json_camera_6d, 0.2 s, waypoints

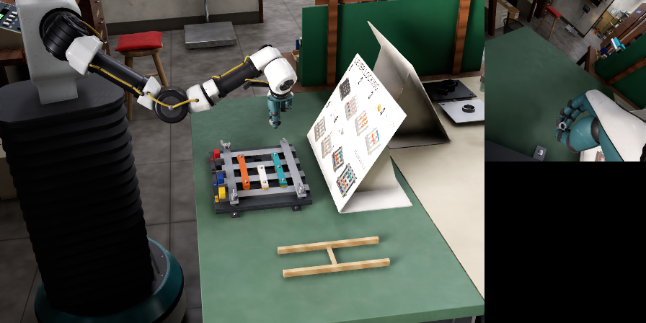R 102 -122 1777, 6 86 51, 0 -51 86, 8, tips 16 35 125, 24 59 126, 6 57 125, -10 42 57, -22 42 51. Base. Camera 877, -5 -86 -51
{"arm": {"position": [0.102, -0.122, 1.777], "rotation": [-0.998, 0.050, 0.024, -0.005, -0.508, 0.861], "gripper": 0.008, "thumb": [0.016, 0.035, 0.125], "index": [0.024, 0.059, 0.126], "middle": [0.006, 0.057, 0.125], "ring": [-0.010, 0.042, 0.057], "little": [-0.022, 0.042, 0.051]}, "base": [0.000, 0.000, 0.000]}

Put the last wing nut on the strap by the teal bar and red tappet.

{"arm": {"position": [0.116, -0.104, 1.734], "rotation": [-0.993, -0.005, 0.114, 0.101, -0.511, 0.854], "gripper": 0.000, "thumb": [0.015, 0.051, 0.119], "index": [0.022, 0.050, 0.123], "middle": [0.006, 0.050, 0.123], "ring": [-0.011, 0.042, 0.056], "little": [-0.021, 0.041, 0.052]}, "base": [0.000, 0.000, 0.000]}
